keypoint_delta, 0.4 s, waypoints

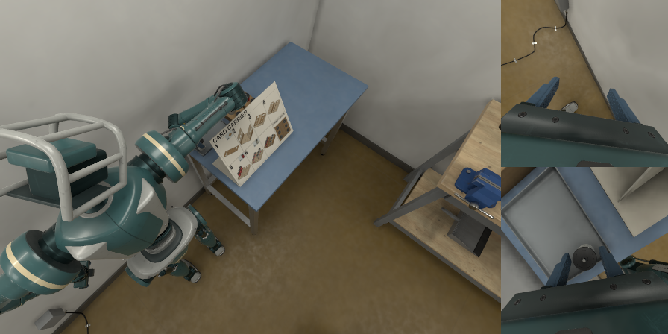R -271 1064 644, 28 95 13, 44 -1 -90, 53. L -819 1308 42, -34 94 0, -14 -5 99, 90. Base. Camera 1975, -1 90 43, 100 2 0

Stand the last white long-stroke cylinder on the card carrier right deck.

R500505500508500484492501518 L500500500 B500500500
